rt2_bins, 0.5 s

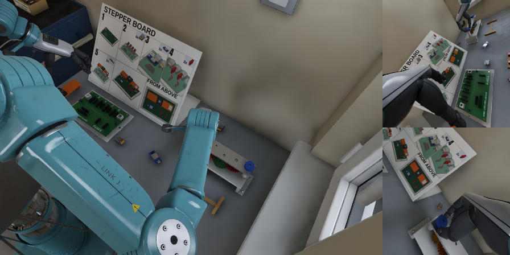R 334 -467 116, 0 0 -100, 100 5 0, 13, tips 12 27 124, 15 66 125, 7 44 70. L 367 -15 180, 0 0 -100, -59 80 0, 96, tips 15 12 123, 21 -106 124, 4 -106 125. Base. Camera -119 -538 786, 57 12 -81, 31 -95 7

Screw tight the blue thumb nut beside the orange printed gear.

0 128 128 128 128 128 128 220 114 130 128 141 127 128 128 128 128 128 128 128 128 128 128 0 128 128 128 128 128 128 128 128 128 128 128 128
